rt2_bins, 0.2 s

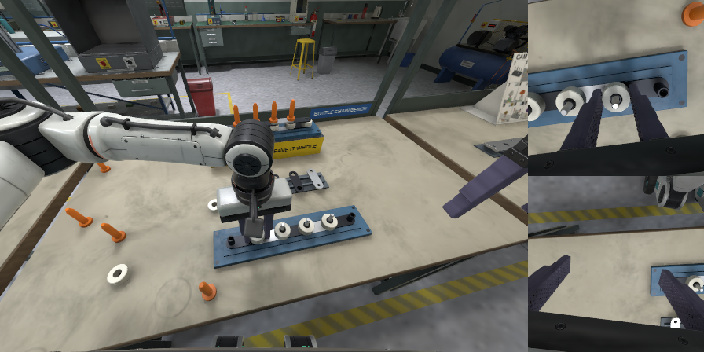R 315 -389 198, 0 0 -100, 0 100 0, 128. L 342 18 44, 0 0 -100, -20 98 0, 38. Base. Camera 150 0 450, 69 0 -72, 0 -100 0

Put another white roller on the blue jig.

0 128 128 128 128 128 128 0 127 128 126 128 128 128 199 128 128 128
